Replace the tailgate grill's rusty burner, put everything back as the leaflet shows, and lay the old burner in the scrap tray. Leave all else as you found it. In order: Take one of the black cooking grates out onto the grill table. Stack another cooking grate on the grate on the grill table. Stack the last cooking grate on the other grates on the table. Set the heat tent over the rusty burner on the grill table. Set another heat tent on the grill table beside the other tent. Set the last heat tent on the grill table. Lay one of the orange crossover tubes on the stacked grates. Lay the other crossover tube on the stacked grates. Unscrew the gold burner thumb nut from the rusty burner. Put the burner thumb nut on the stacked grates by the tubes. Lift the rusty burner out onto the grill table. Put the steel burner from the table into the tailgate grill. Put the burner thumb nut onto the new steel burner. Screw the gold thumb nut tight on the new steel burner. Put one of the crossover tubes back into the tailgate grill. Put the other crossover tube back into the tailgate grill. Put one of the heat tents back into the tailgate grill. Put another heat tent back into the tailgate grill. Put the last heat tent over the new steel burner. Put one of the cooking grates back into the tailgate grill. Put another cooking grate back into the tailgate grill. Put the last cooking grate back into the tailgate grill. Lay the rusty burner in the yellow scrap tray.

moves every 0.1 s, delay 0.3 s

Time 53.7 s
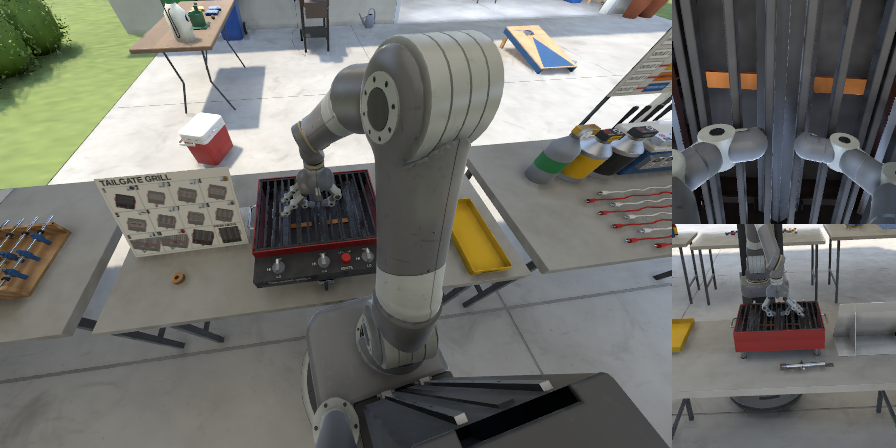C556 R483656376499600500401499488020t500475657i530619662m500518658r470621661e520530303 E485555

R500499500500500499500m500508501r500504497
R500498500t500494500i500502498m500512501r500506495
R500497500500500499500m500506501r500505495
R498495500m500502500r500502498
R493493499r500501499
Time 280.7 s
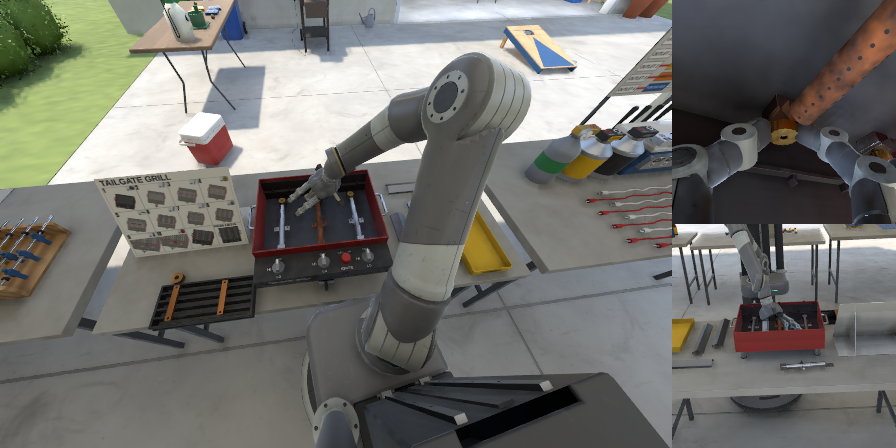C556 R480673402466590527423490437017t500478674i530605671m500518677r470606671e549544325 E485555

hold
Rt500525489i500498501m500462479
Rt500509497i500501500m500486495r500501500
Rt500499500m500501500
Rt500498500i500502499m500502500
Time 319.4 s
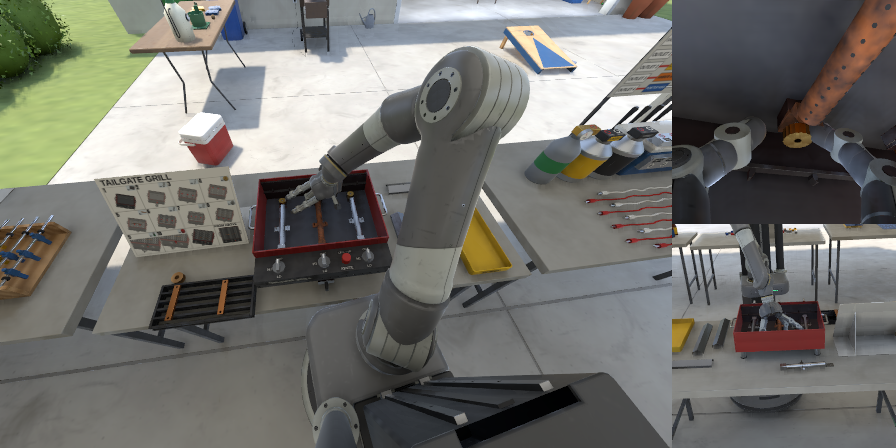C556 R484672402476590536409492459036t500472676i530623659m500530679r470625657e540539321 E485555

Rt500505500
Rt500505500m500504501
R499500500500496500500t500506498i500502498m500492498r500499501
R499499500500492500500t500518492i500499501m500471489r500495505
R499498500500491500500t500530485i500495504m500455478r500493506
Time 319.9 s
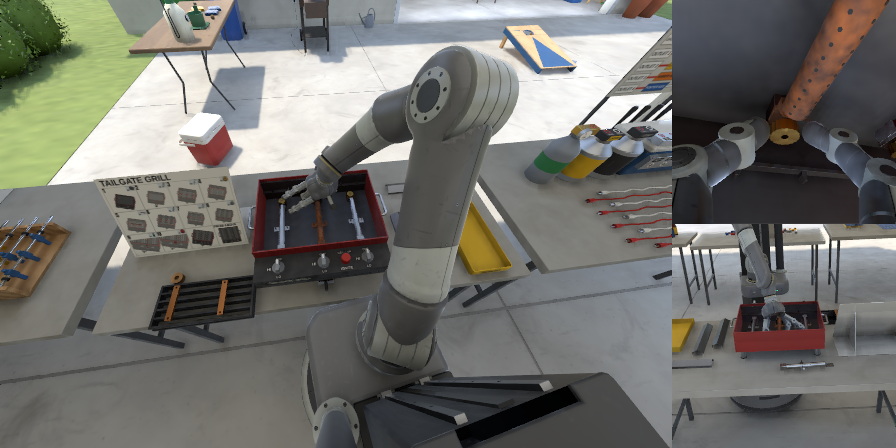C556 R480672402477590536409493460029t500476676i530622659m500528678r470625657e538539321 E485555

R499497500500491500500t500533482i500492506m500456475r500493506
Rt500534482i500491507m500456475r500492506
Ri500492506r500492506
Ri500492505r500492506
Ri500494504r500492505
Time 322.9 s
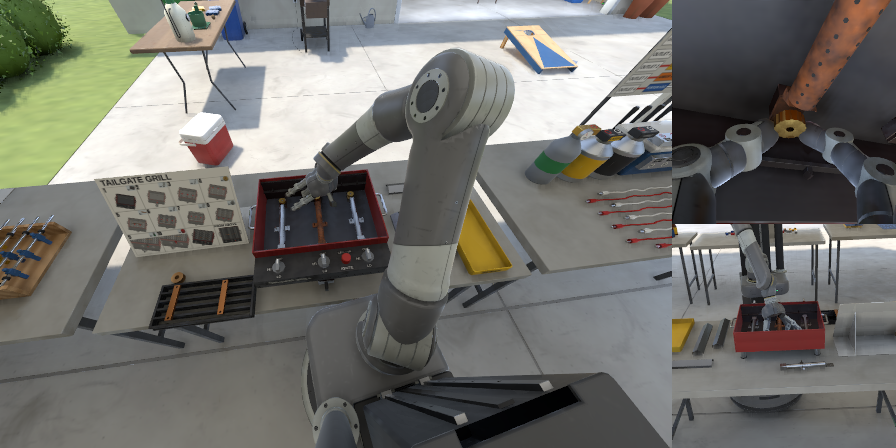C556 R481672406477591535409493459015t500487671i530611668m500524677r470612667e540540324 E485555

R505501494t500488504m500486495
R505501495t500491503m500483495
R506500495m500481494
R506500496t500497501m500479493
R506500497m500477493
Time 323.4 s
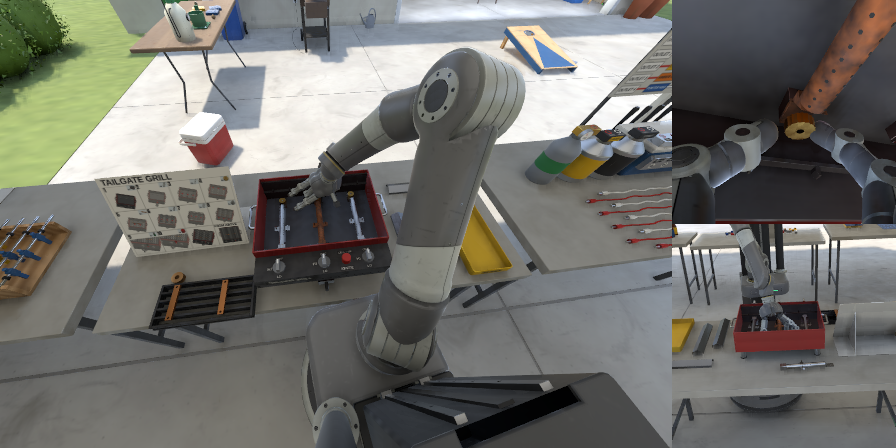C556 R483672404477590536409493459030t500479674i530611668m500533678r470612667e541539322 E485555

R506501498m500476492
R500500499m500474491
R493500498m500474490
R491499491m500475491
R493498485m500480492
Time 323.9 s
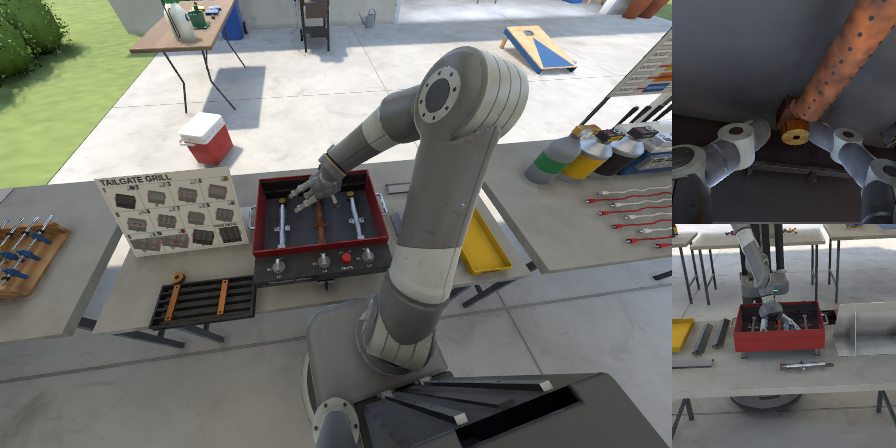C556 R483672402477590536409492459031t500476675i530611668m500530678r470612667e540539321 E485555

R491498490
R488499499t500503499m500495498
R490500503m500502501
R492500505t500509498m500506503
R492501507t500511497m500512505e504505507
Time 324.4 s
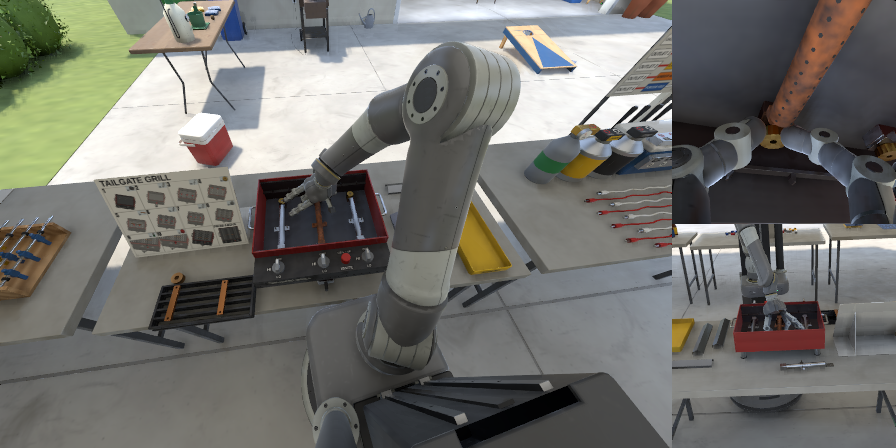C556 R478672398477591536409493460012t500470676i530611668m500505669r470612667e535537319 E485555

R492501506t500512497m500513505
R492501505t500514497m500511504
R491501503t500515496m500507502
R490501502t500517496m500504501
R491500501t500518496
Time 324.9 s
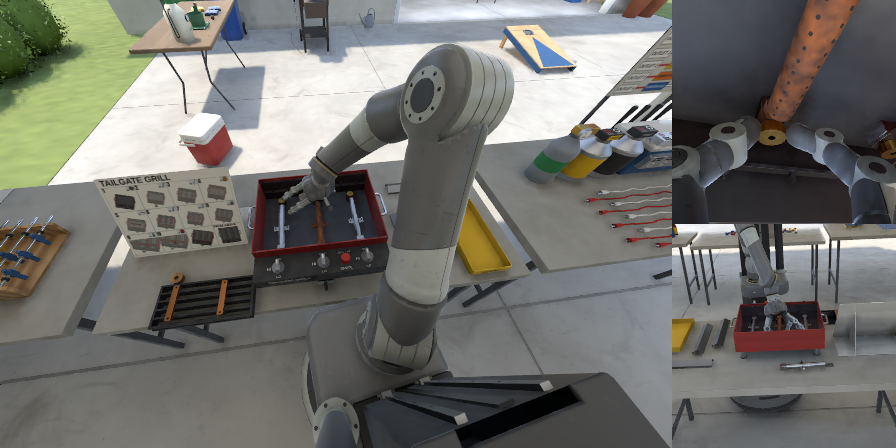C556 R478672400478591536408493461025t500468676i530611668m500516674r470612667e535538321 E485555

R498500502t500520495
R505500504t500521494
R507500508t500519494
R508500511
R511500507
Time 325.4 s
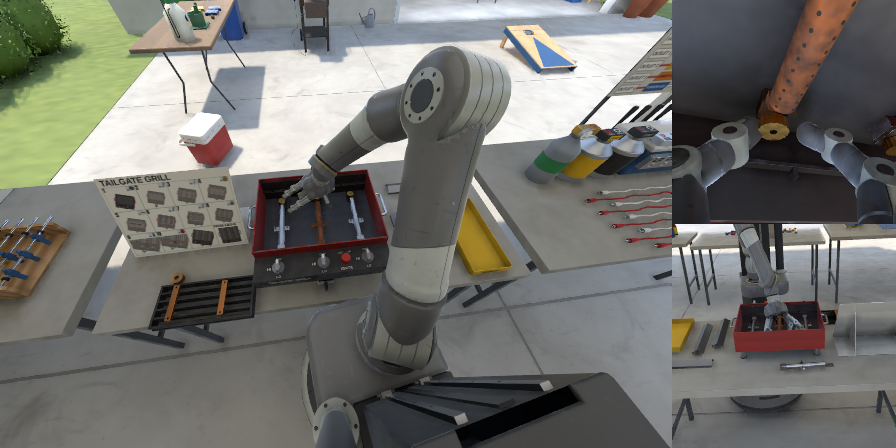C556 R479672402478591536409493460026t500473676i530611668m500521675r470612667e538539322 E485555

R513500500t500504498m500497500
R511500496t500496501m500494499
R507501494t500489503m500489497
R506502495t500488504m500485496
R506502496t500490503m500483495
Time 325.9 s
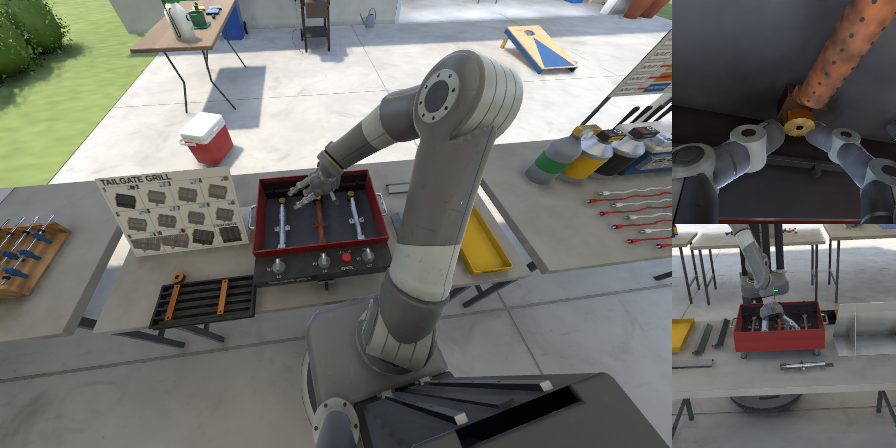C556 R483671405477590536409493459020t500489671i530611668m500532678r470612667e542540323 E485555

R506502496m500480494
R506502496m500478493
R507501497m500477493
R507501498m500475492
Rm500474491
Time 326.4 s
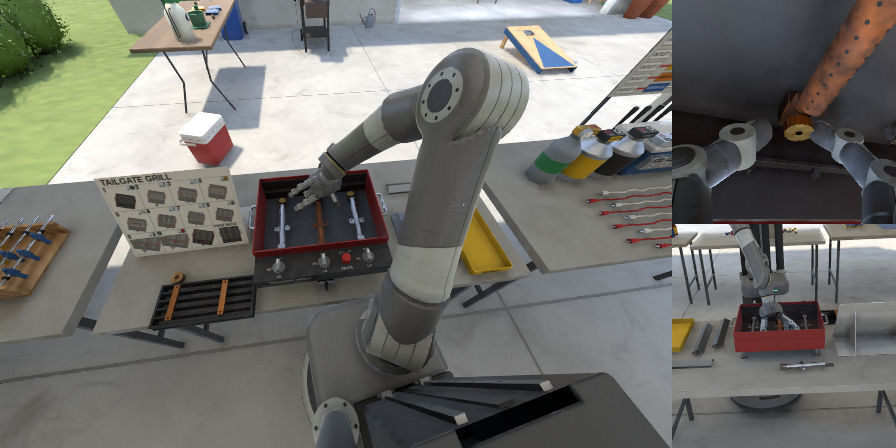C556 R484672403476590536409492459033t500476675i530611668m500532678r470612667e542539322 E485555

Rm500473490
R507500502m500472490
Rm500471489
Rm500470489
Rm500469488
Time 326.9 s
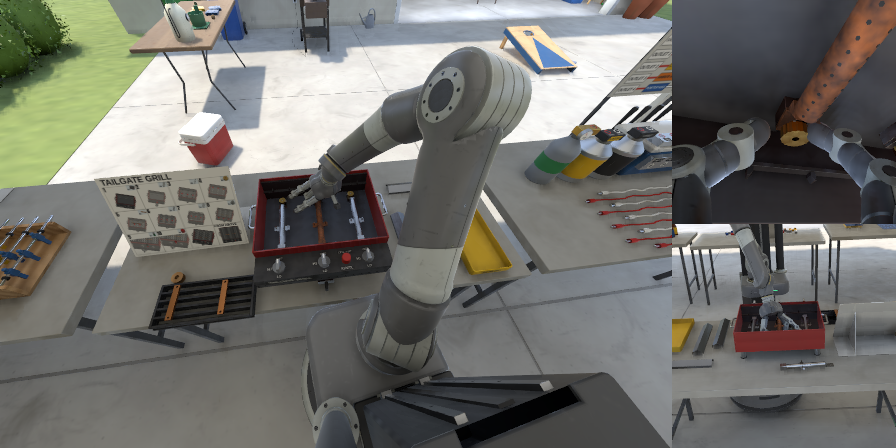C556 R484672402476590535409492459031t500476675i530611668m500529677r470612667e542539321 E485555

R506500503m500468487
R500500502m500468487
R494500500m500468486
R494499493m500471487
R496498487
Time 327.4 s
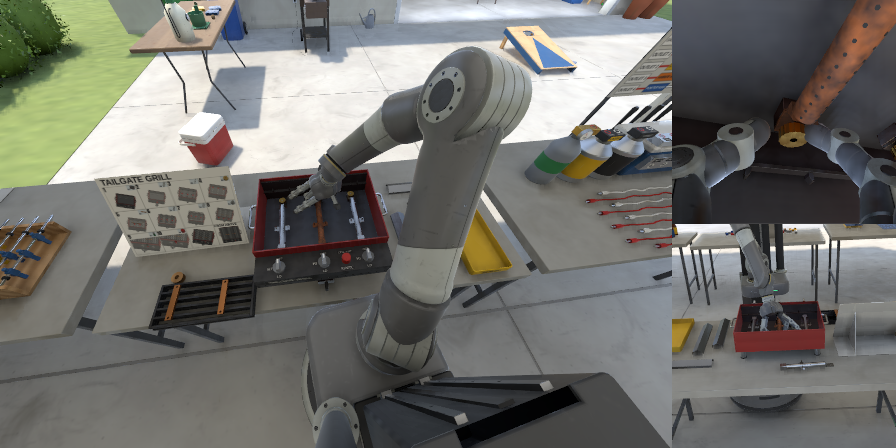C556 R483672401476591535409492459027t500476675i530611668m500526677r470612667e541539321 E485555

R493498491m500482491
R490499500t500504499m500490495
R491500503t500507499m500496498
R492500506t500510498m500501500
R492500507t500512498m500504502
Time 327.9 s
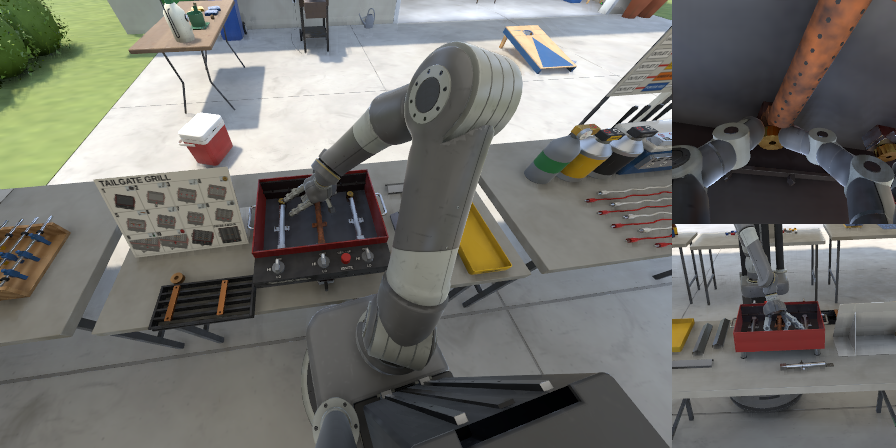C556 R478672398477591536409493460012t500469676i530611668m500504669r470612667e536537319 E485555

R492500507t500514497m500507503
R492500506t500515496m500509504
R491500506t500517495m500510504
R490499505t500518495m500510504
R491499502t500520495m500508503
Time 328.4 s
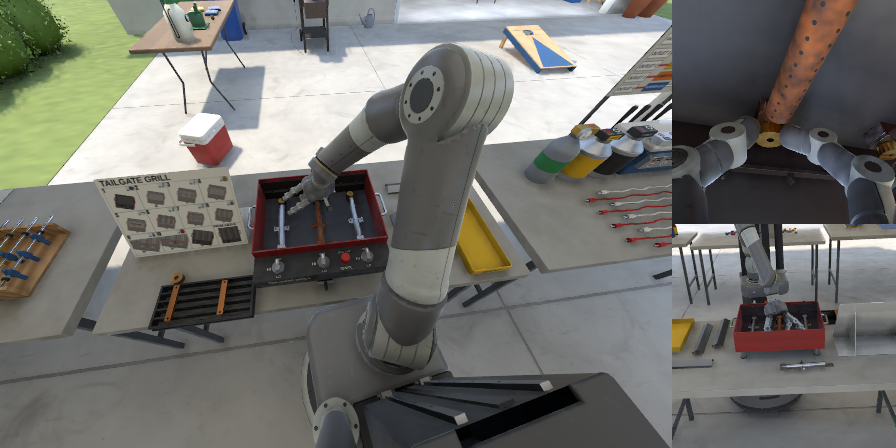C556 R478672400478591535408493461018t500467677i530611668m500509671r470612667e535538321 E485555

R498499502t500521494
R505500504t500522494
R507500509t500520493
R507499512t500516494m500501500
R510499507t500510496
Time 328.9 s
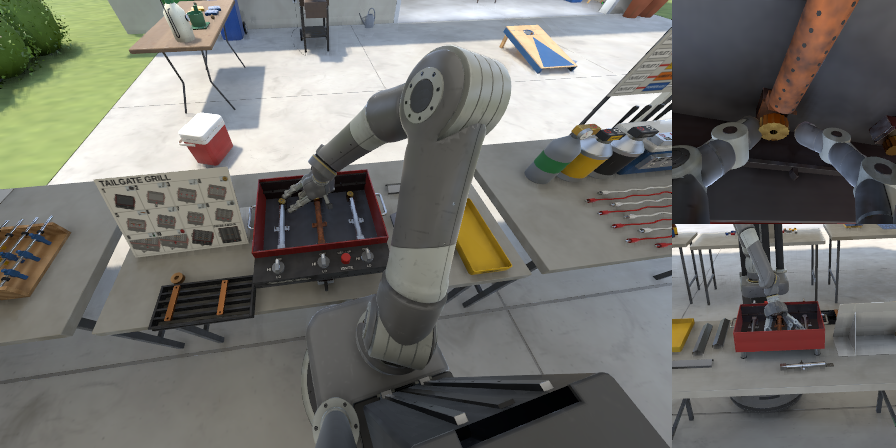C556 R479672402478591536409493460024t500473676i530611668m500521676r470612667e537539322 E485555

R512500499t500504498
R511500495t500499500m500495498
R507501494t500489503m500490497
R506501494t500487504m500486496
R506501495t500488504m500484496
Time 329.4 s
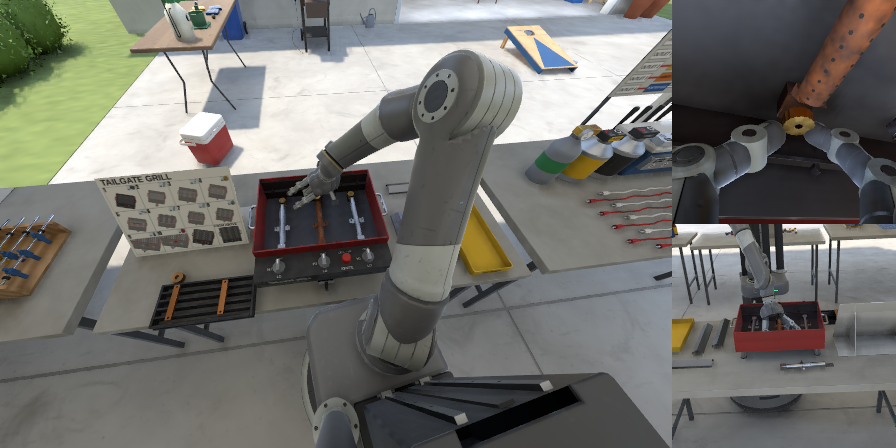C556 R483671406477590536409493459018t500490670i530611668m500531678r470612667e542540323 E485555

R506501496m500482495
R506501497m500480494
R506501497m500478493
R507501498m500476492
Rm500475492
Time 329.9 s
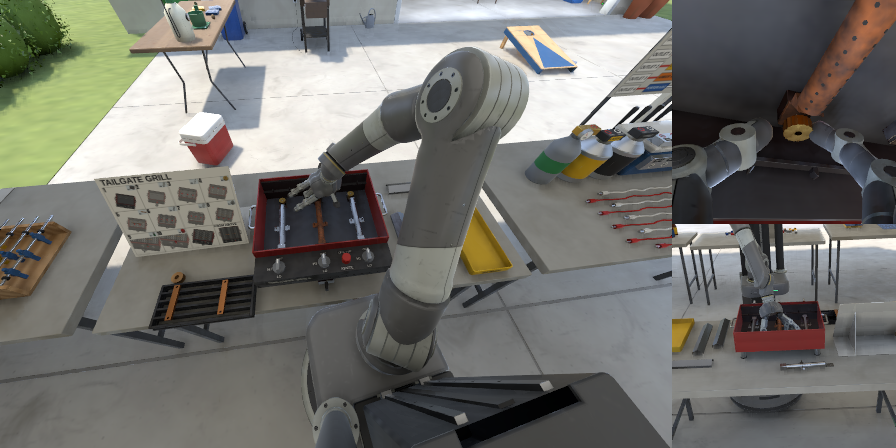C556 R483671403477590536409492459032t500477674i530611668m500532678r470612667e542539321 E485555

Rm500474491
Rm500473490
Rm500472490
R506500502t500499500m500471489
R498501501m500471489
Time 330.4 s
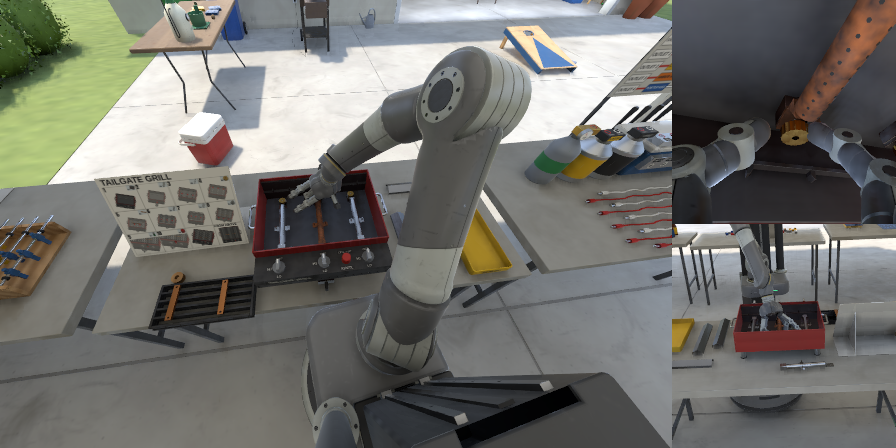C556 R484672402476590535409492459031t500476675i530611668m500530678r470612667e542539321 E485555

R491501501t500502501i500514489m500489497r500512490
R494501501m500502501
R499499502t500499501m500505503
Rt500511496i500502498m500485496r500501500
Rt500523489i500496504m500465484r500495505
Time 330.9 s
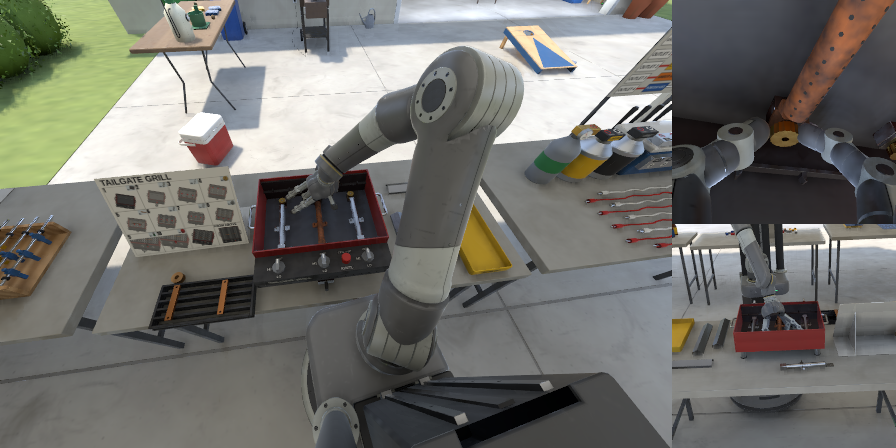C556 R480672401477591535409493459022t500475675i530617664m500520675r470617663e539539322 E485555

Rt500527488i500493506m500461480r500493506
R500500499500499500500t500520491i500492506m500471486r500492506
R500499499500495500500t500517494i500492506m500477491r500492506
R500498499500491500500i500492506r500492506
R501497500500489500500t500520492i500492505m500472487r500492505
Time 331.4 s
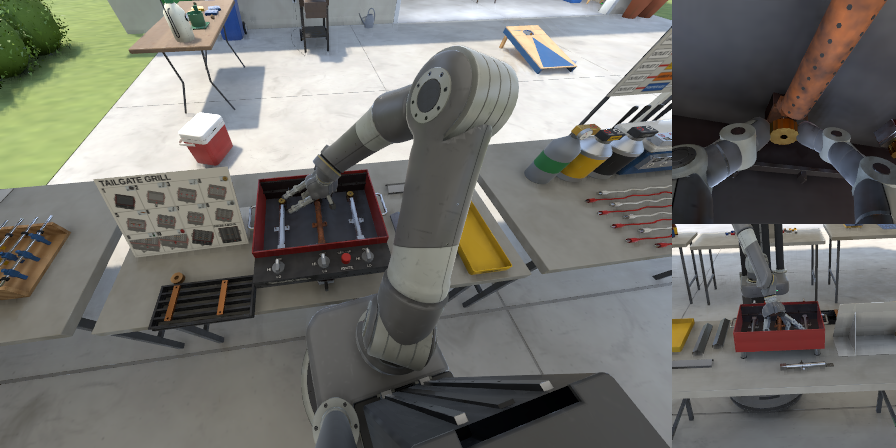C556 R480672402477591536409493459019t500477675i530619662m500520676r470618663e538539322 E485555

R501497500500489500500t500524490i500492505m500467484r500492505
Rt500527488i500493504m500462480r500493504
R500497499500498501500t500530485i500492504m500458476r500492505
Rt500533483i500493504m500454472r500493504
Ri500494503
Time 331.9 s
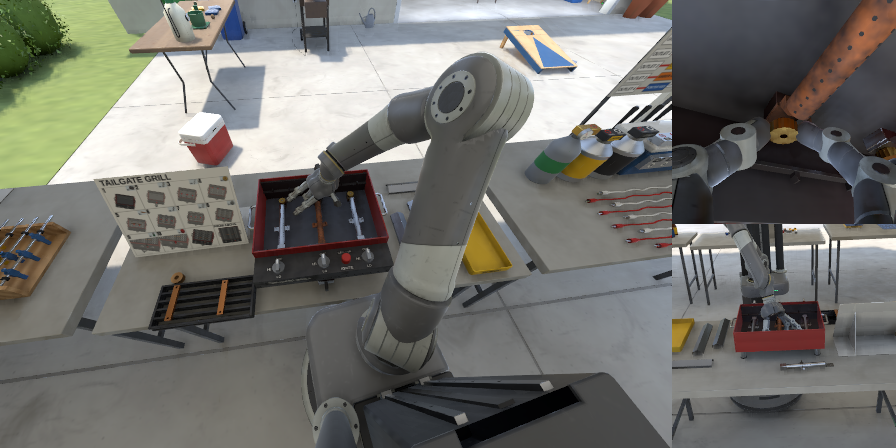C556 R480672402472591531417493445019t500477675i530606671m500520677r470606671e548543324 E485555

Rt500525489m500464481r500499500
R500498499500503500500t500509497i500501499m500487495r500502499
R500499499500506500500t500499500i500503498m500501500
R499499498500510500500t500498500m500502500
R499499497500512500500t500497500m500503500
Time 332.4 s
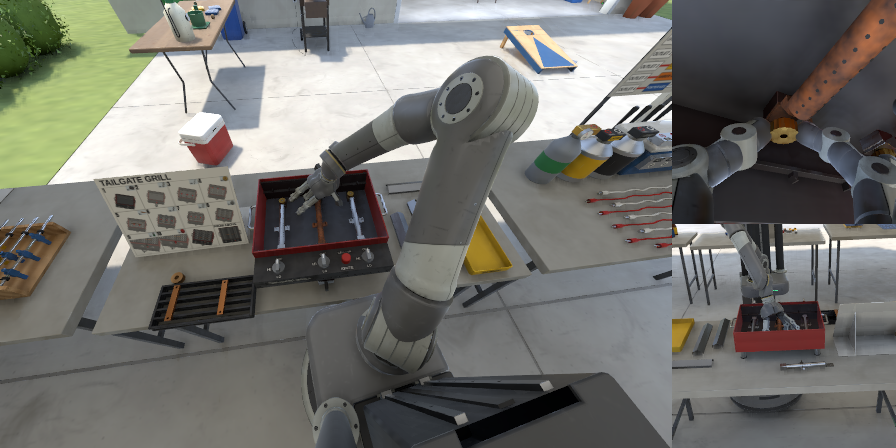C556 R480672402471591531417492445019t500478675i530598675m500520677r470599675e548542324 E485555

R498499490500509500500
R497499484m500501500
R493499490500502499500t500501499
R489500499
R491500504500500500500
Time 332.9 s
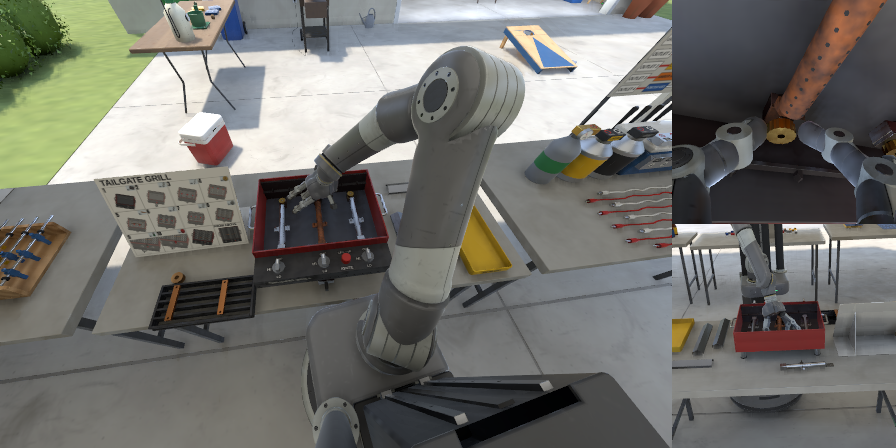C556 R480671399476590535409492459028t500472676i530601673m500523677r470602674e538537319 E485555

R494500506t500507498
R495501507t500509498
R494501506t500510498
R493500504t500511498
R493500504t500512497
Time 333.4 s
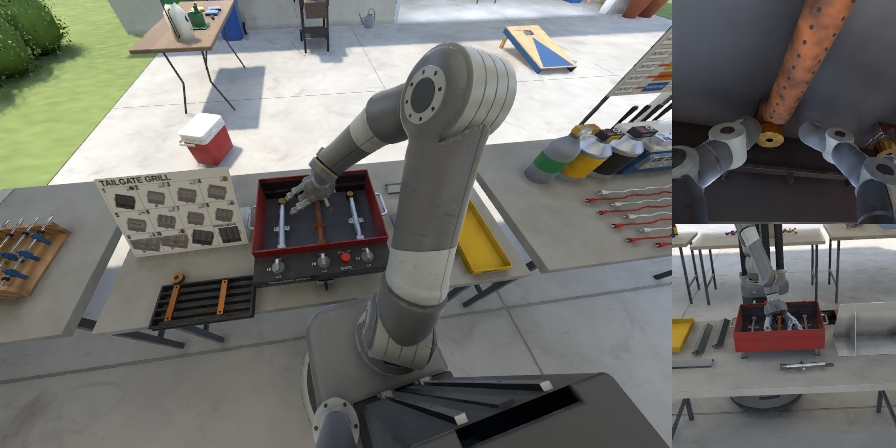C556 R478671399478591536408493461033t500467676i530601673m500523677r470602674e535538320 E485555

R492500503t500514497
R493500502t500515496
R499500502t500516496
R505500504t500517496
R508500508t500515496
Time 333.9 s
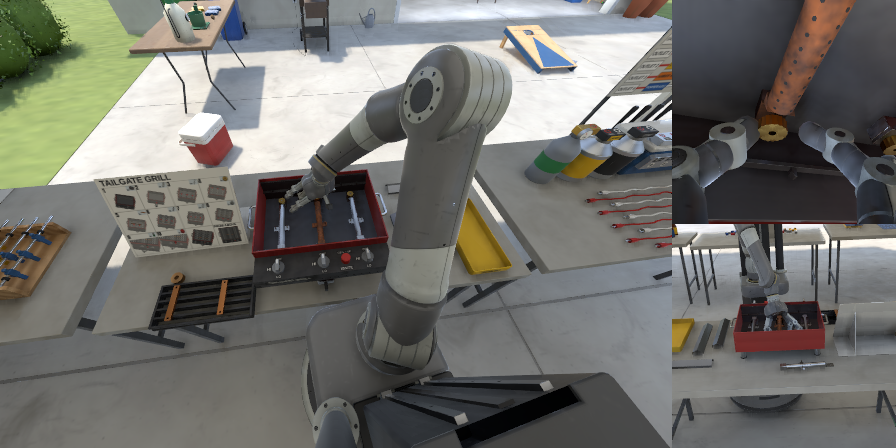C556 R477671402478591536408493461033t500468676i530601673m500523677r470602674e535538321 E485555

R508500512t500512496
R510500507t500507497
R512501499t500497501i500502499r500502499
R509501495t500491503
R506501494t500490503m500493498
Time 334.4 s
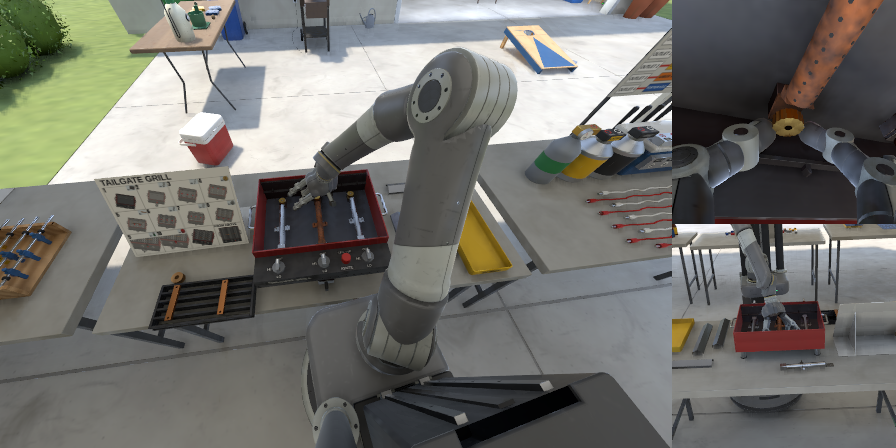C556 R481671406477591536409493460018t500483672i530601673m500525677r470602674e540540323 E485555

R505501495t500492502m500490497
R505501495m500488497
R505501496m500487496
R505501496m500485495
R506501497m500483495
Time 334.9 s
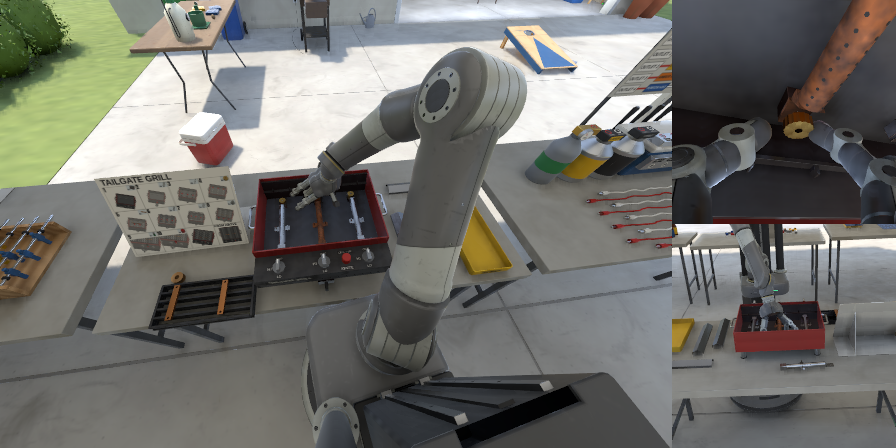C556 R483671404477590536409492460034t500475675i530603672m500532679r470603673e541539322 E485555

R506501498m500482494
R499500498m500481494
R493500496m500480494
R491499490m500482494
R492498485
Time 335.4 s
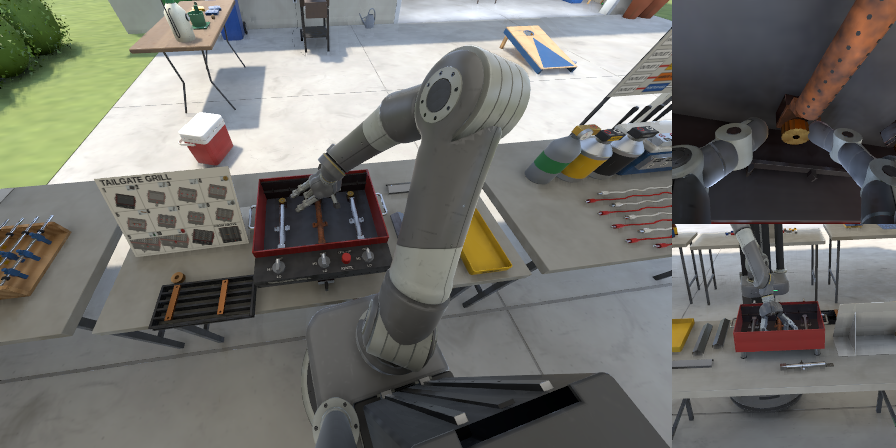C556 R483672402477590536409492460033t500474675i530603672m500530678r470603673e540539321 E485555

R491499489m500493498
R489500499m500505503
R491501504m500509504
R493501506t500506499m500511504
R493501507t500507499m500508502
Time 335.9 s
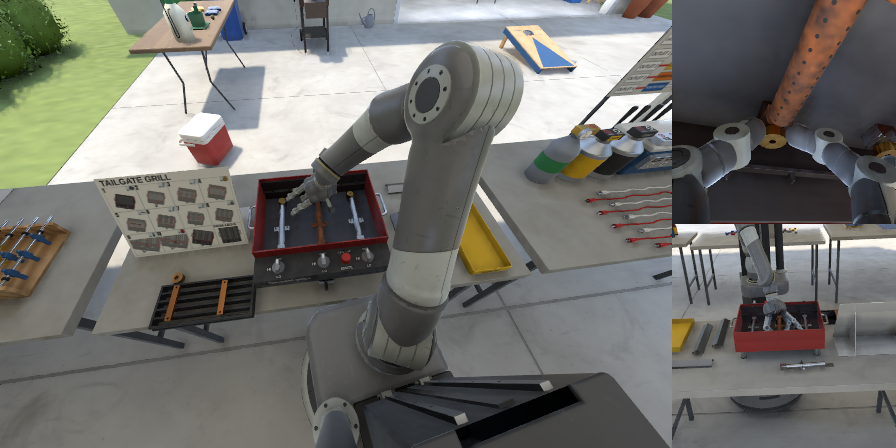C556 R478671397477591536408493460018t500470676i530603672m500511672r470603673e535536319 E485555

R493501507t500509498
R492501506t500510498
R492501505t500512497
R491500504t500514497
R492500503t500515497
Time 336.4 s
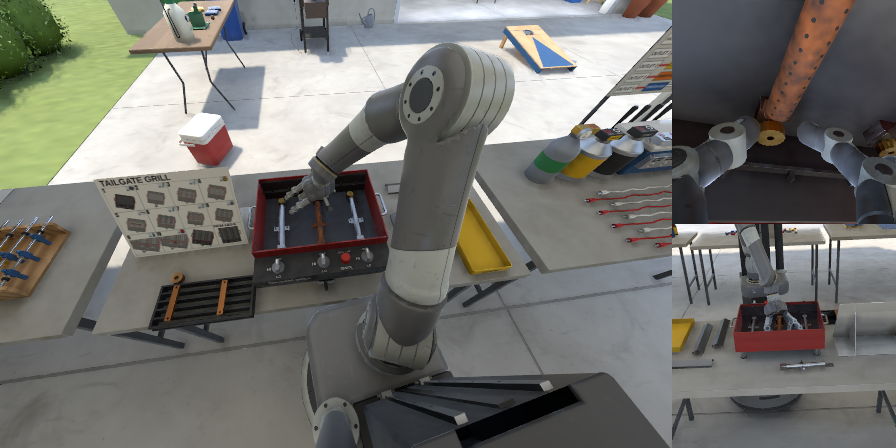C556 R478671400478591536408493461033t500467676i530603672m500523677r470603673e535538320 E485555

R499500503t500516496
R506500504t500517496
R508500509t500516495
R508500512
R510500507
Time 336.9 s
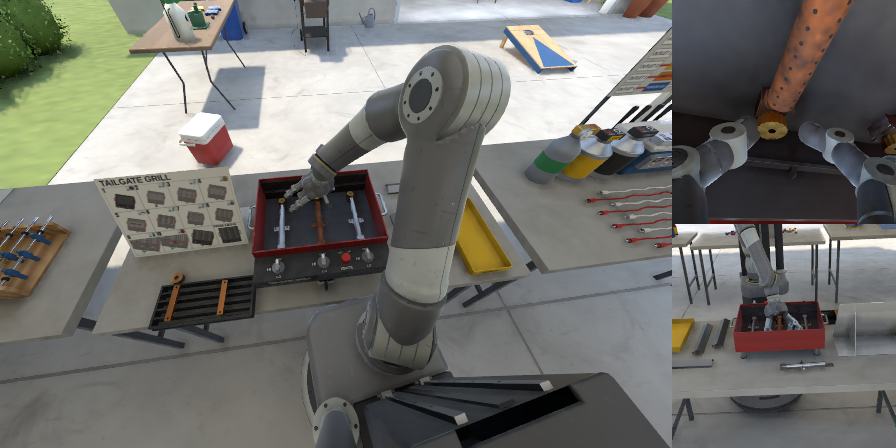C556 R478671402478591536408493460029t500471676i530603672m500523677r470603673e537539322 E485555

R512501499t500497501
R509501496t500491503
R506502495t500490503m500493498
R504502495m500490497
R505501495t500496501m500488497
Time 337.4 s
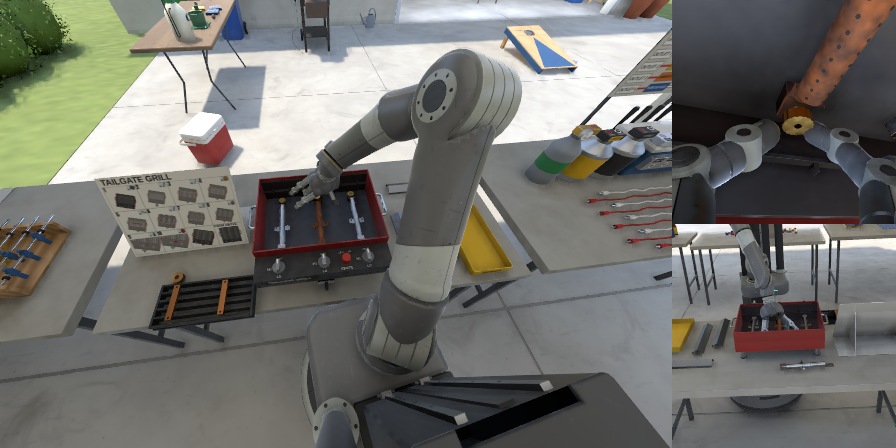C556 R483671405477590536409493460025t500483672i530603672m500531679r470603673e541540323 E485555

R505501496m500486497
R505501496m500484496
R506501496m500483495
Rm500482495
R506500499m500480494
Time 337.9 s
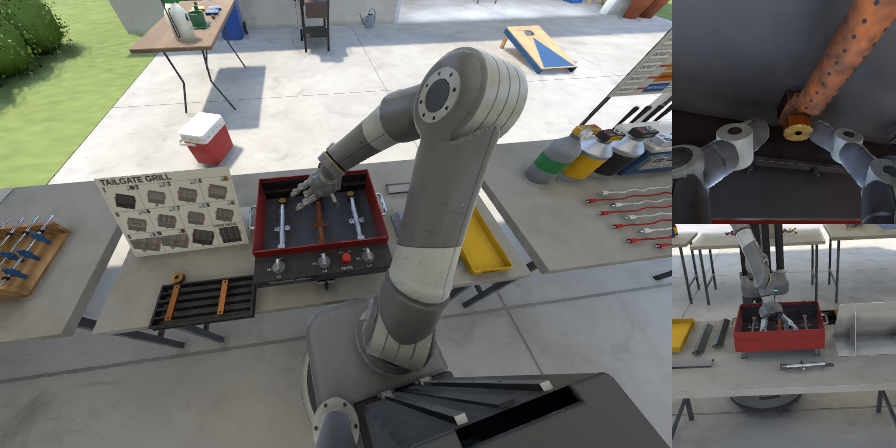C556 R483671403477590536409492460035t500474675i530603672m500532679r470603673e541539321 E485555

Rm500479494
Rm500478493
Rm500477493
Rm500477492
R505500502m500476492
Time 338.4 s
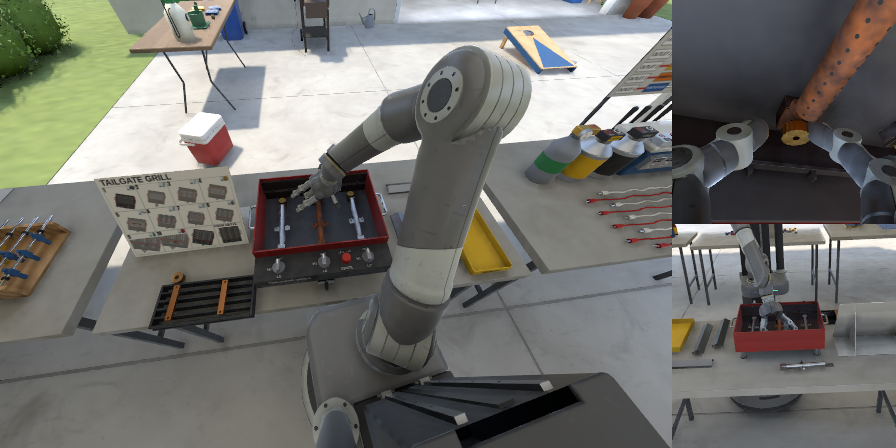C556 R484671402477591535409492459033t500474675i530603672m500530679r470603673e541538321 E485555

R499500501m500475491
R493500499m500475491
R493499492m500477491
R494498487
R493498491m500489495
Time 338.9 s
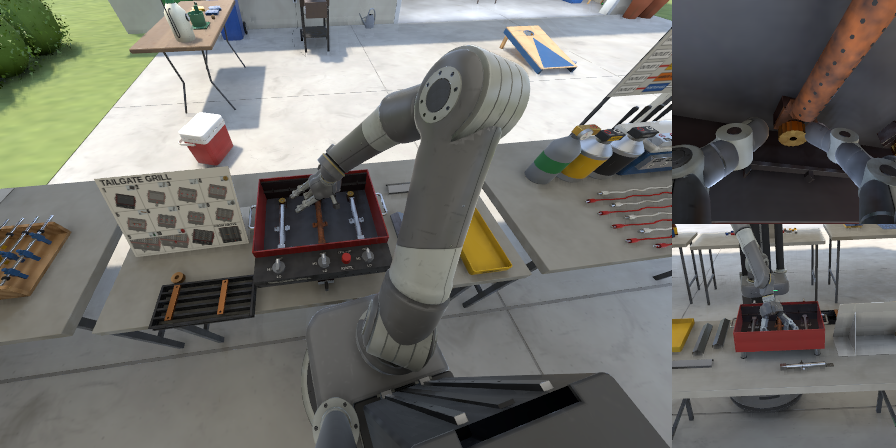C556 R482672401477591535409492459026t500474675i530603672m500524677r470603673e539538321 E485555

R490499499m500497499
R491500503500499500500m500503502
R493500505t500505499m500508504
R493501506t500507499m500514506
R493501505t500509498m500514505
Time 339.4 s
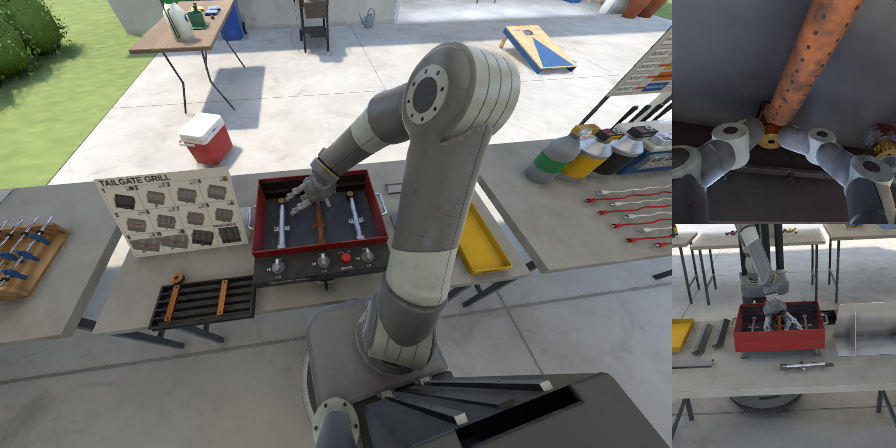C556 R478671398478591536408493461014t500469676i530603672m500505670r470603673e535537319 E485555

R493501504t500510498m500511504
R492501504t500512497
R492500504t500513497
R493500503t500514496
R499500503t500515496m500501500
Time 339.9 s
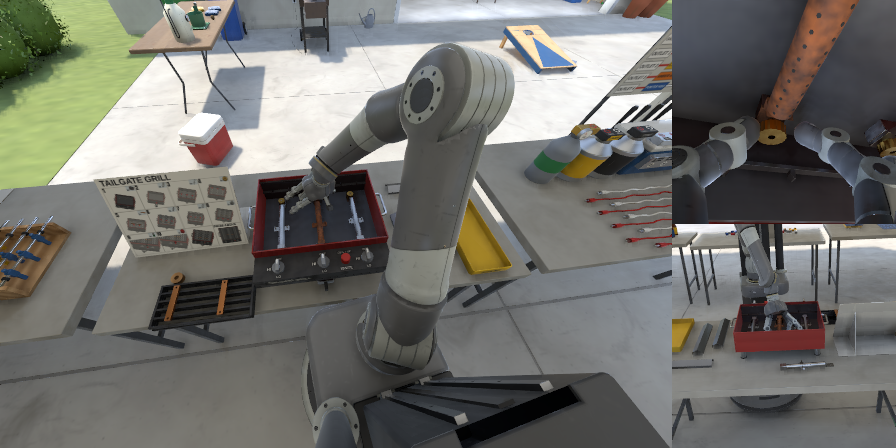C556 R478671400478591536408493460031t500467676i530603672m500522677r470603673e535538321 E485555

R506500504t500516496
R509499509t500515496
R509499512
R510500508
R511501500t500495501
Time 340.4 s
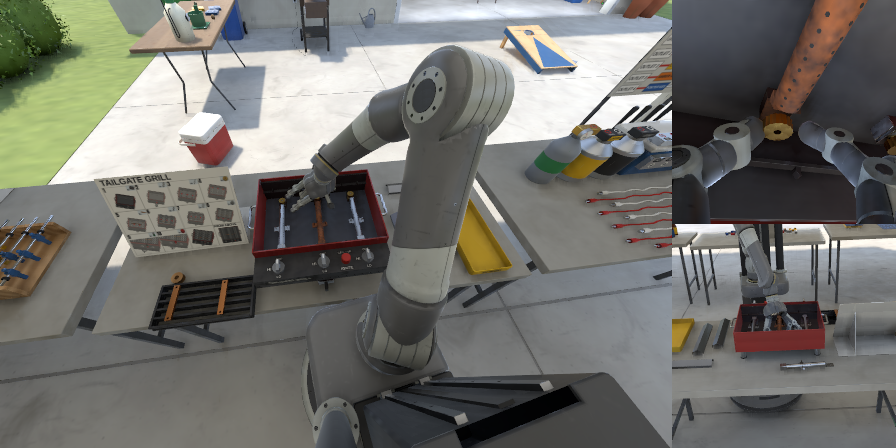C556 R480671403477591536409493459024t500476675i530603672m500523677r470603673e539539322 E485555

R509501496t500491503m500496499
R506502494t500491503m500492498
R505502494t500494502m500488497
R505501495m500486496
R505501496t500498500m500485495
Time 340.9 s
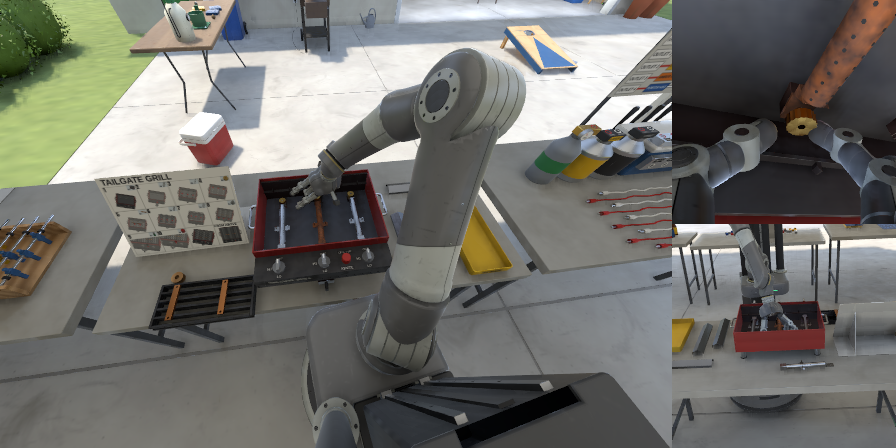C556 R483671405476590536409492459031t500478674i530603672m500532679r470603673e541539322 E485555

R505501496m500483495
R506501496m500482494
R506501497m500481494
R499501498m500480493
R492500497m500479493
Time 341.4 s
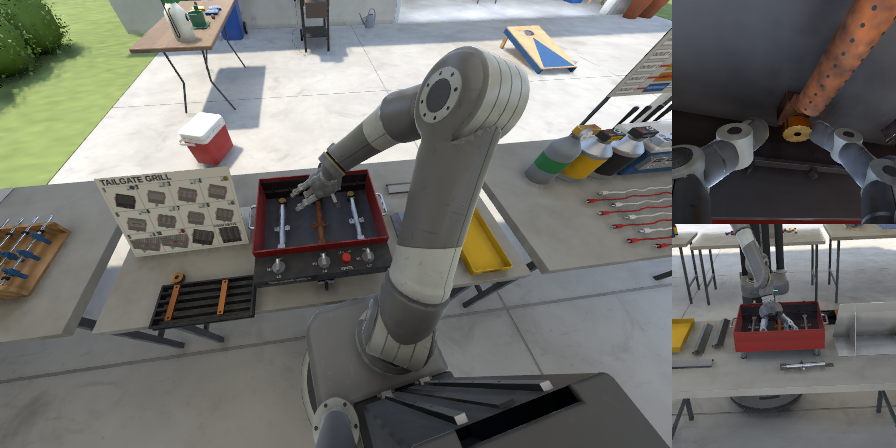C556 R483671403476590536409492459035t500474675i530603672m500532679r470603673e541539321 E485555

R491499491m500481494
R493499485m500485495
R492499490m500492498
R489500499m500502501
R491501504m500506503
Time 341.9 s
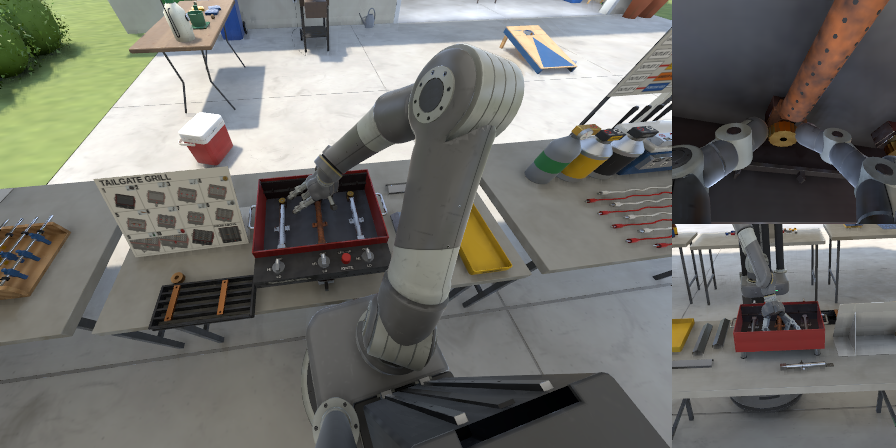C556 R480671399477591536409493459017t500473675i530603672m500514673r470603673e537537318 E485555

R493501506t500505499m500510504
R493500506t500507499m500510504
R493500505t500509498m500508502
R493500505t500510498m500505501
R492500505t500512497
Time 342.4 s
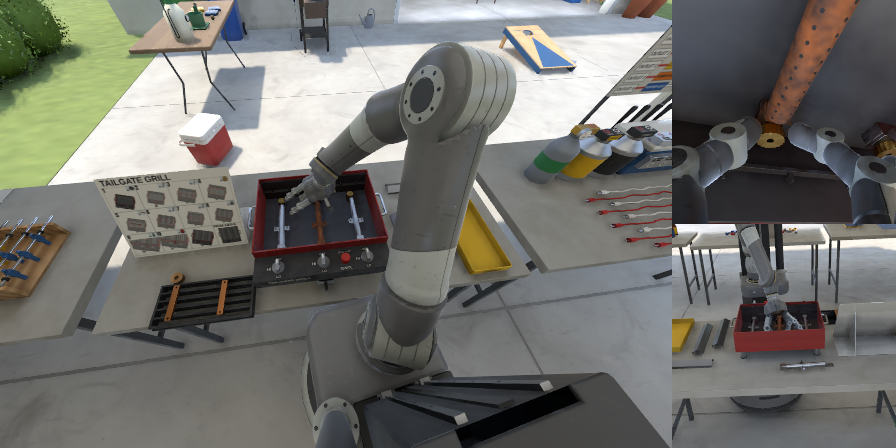C556 R478671399478591536408493460026t500468676i530603672m500517675r470603673e535537320 E485555

R492500504t500513497
R493500503t500514497
R500500503t500516496
R507500504t500516496
R508501508t500515496
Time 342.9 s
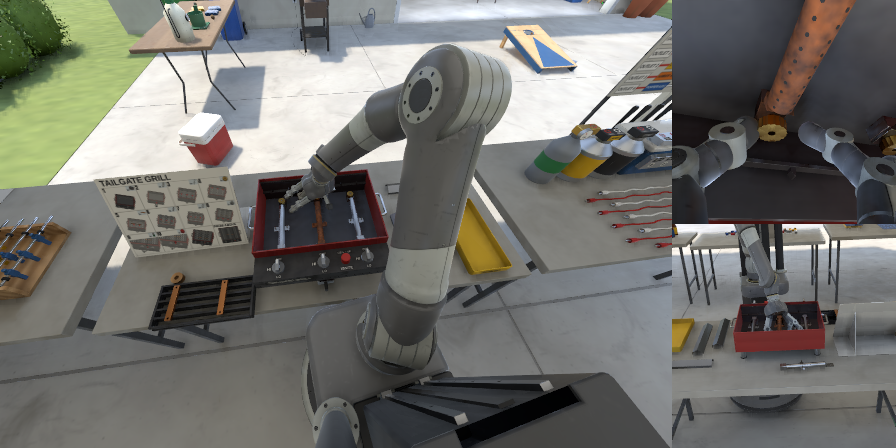C556 R477671402478591536409493460033t500467676i530603672m500523677r470603673e535538321 E485555

R508500512
R510500507t500505498
R512501499t500495501
R508501495t500491502
R505501494t500491502m500492498
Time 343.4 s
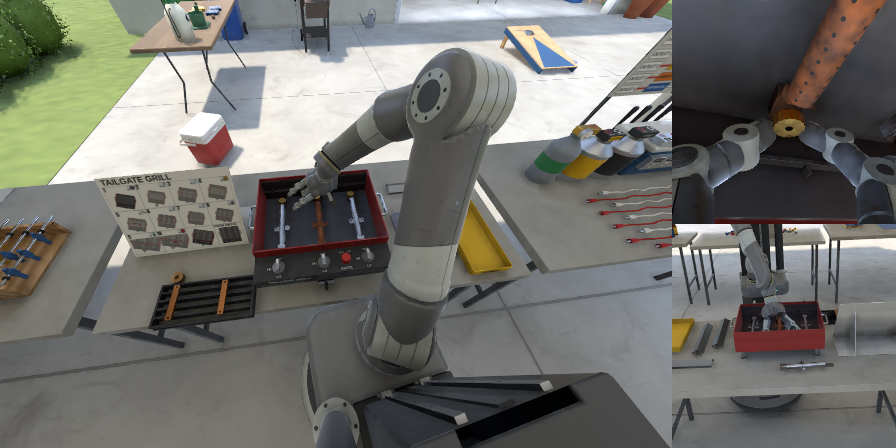C556 R481671406477591536409493459019t500483673i530603672m500525677r470603673e540540323 E485555

R504501494m500489498
R505501495t500496501m500488497
R505500496m500486496
R505500496m500484496
R506500496m500482495
